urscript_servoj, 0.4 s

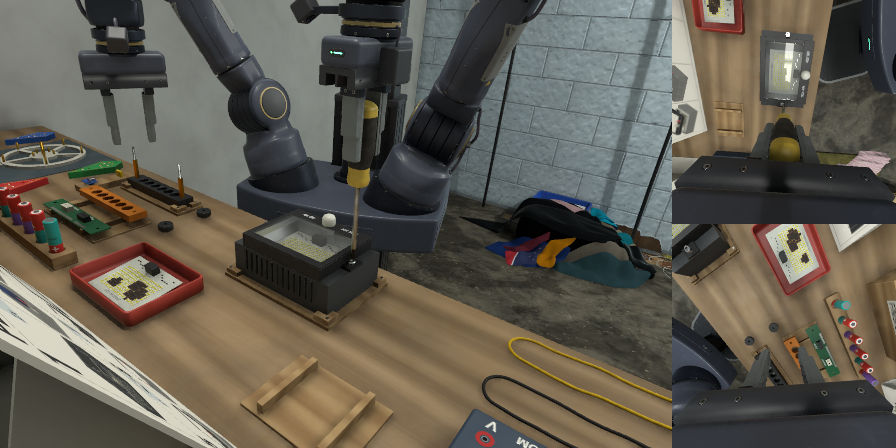R joints 26 16 44 96 -31 81 -22, 425 -227 971, 0 0 -100, 72 -69 0, 39. L joints -2 25 26 78 -28 89 -81, 478 153 1017, 0 0 -100, -94 33 0, 29. Torso joints 404. Base. Camera 978 285 1163, -86 -27 -43, -32 94 5
servoj([0.4607, 0.2767, 0.7620, 1.6693, -0.5327, 1.4085, -0.3911]) # right
rq_move(164) # right
servoj([-0.0274, 0.4317, 0.4454, 1.3562, -0.4949, 1.5555, -1.4094]) # left
rq_move(187) # left
set_torso([0.404])
set_base([0.000, 0.000, 0.0000])

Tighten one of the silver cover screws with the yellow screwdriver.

servoj([-0.1439, 0.4195, 0.2792, 1.3506, -0.4339, 1.5368, -0.5356]) # left
rq_move(255) # left
set_base([0.000, 0.000, 0.0005])
